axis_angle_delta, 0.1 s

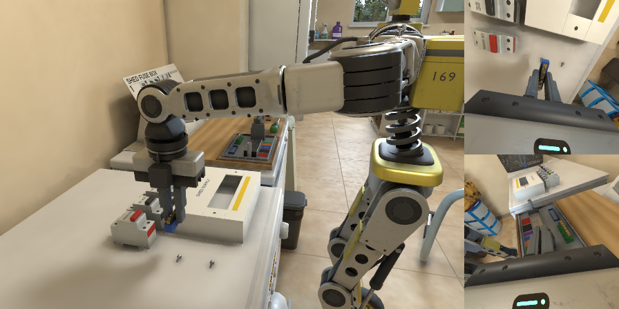R 441 -92 951, 3 93 -36, 100 -3 1, 3. L 383 554 957, -1 0 -100, -99 -15 1, 13. Base. Camera 100 948 1277, 36 -85 -39, -92 -39 -1

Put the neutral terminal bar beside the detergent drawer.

right position: -0.1 -0.1 -0.8; rotation: -0.92 0.38 0.01 1.1; gripper: 0.6
left position: -0.7 4.3 -1.4; rotation: 0.99 0.09 0.12 0.3; gripper: 0.0
base: 0.0 0.0 0.0
